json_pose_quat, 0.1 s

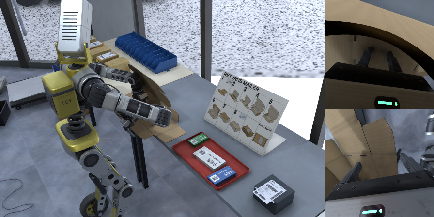R 283 -89 820, 47 0 -88, -88 0 -47, 110. L 400 58 819, 14 -14 -98, 0 -99 14, 44. Base. Camera -351 -1436 1948, 42 71 -57, 83 -55 -7
{"right": {"position": [0.283, -0.089, 0.820], "rotation": [0.172, -0.686, 0.686, -0.172], "gripper": 0.110}, "left": {"position": [0.400, 0.058, 0.819], "rotation": [0.071, 0.995, 0.005, 0.072], "gripper": 0.044}, "base": [0.000, 0.000, 0.000]}

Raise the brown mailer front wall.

{"right": {"position": [0.284, -0.089, 0.820], "rotation": [0.172, -0.686, 0.686, -0.171]}, "left": {"position": [0.399, 0.057, 0.811], "rotation": [0.079, 0.994, 0.006, 0.070], "gripper": 0.043}}
